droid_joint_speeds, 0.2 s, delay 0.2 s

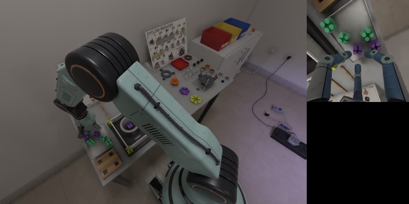R joints -25 37 94 -5 41 -2, 468 228 68, 0 0 -100, 86 51 0, 37, tips 0 -26 146, 23 13 146, -23 13 146. Torso joints 270. Base. Camera 30 163 710, 46 -38 -80, -63 -78 0

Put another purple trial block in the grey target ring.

[0.00, 0.08, 0.03, -0.04, -0.12, 0.35, 0.74, 0.000, 0.000, 0.000, 0.000, 0.000, 0.000, 0.000, 0.000, 0.000, 0.000, 0.000, 0.000, 0.00]
